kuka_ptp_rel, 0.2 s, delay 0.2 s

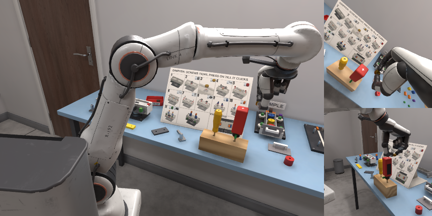R joints 76 14 76 12 85 -94, 341 -537 1065, 5 -3 -100, 97 -23 6, 6, tips 25 47 154, 25 85 156, 9 63 92, -15 60 82, -31 58 74. Torso joints 357. Base. Camera -353 -218 1391, 89 6 -46, 8 -100 2

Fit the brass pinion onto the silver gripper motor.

PTP_REL {A1 -3.74, A2 -2.76, A3 3.28, A4 0.08, A5 1.21, A6 -2.68}
GRIP(0.0)
